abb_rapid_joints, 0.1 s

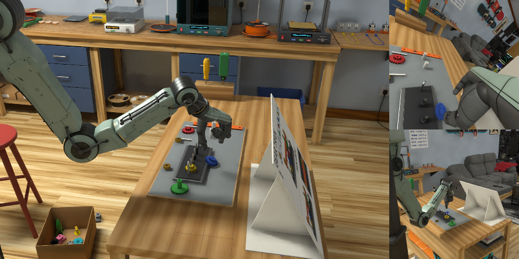R joints 23 18 104 17 -87 -22, 641 -156 98, 4 2 -100, 100 6 4, 31, tips 19 22 149, 19 91 150, 8 52 89, -13 48 80. Torso joints 671. Base. Camera -8 -1076 740, 47 75 -47, 85 -52 1
MoveAbsJ [23.5,18.1,104.4,17.3,-87.1,-21.8], vmax, fine, tool0;
g_MoveTo 30.9;
Set_thumb [19.3,21.7,148.7];
Set_index [19.5,91.3,150.4];
Set_middle [8.3,52.2,89.2];
Set_ring [-13.3,48.4,79.6];
Set_torso [670.9];
Set_base [0.0,0.0,0.0];

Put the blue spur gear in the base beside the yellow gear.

MoveAbsJ [25.2,19.6,101.7,23.1,-88.9,-30.4], vmax, fine, tool0;
g_MoveTo 36.3;
Set_thumb [19.5,18.5,148.6];
Set_index [19.6,94.1,150.4];
Set_middle [8.3,52.1,89.2];
Set_ring [-13.4,48.5,80.2];
Set_base [-0.3,0.0,0.0];
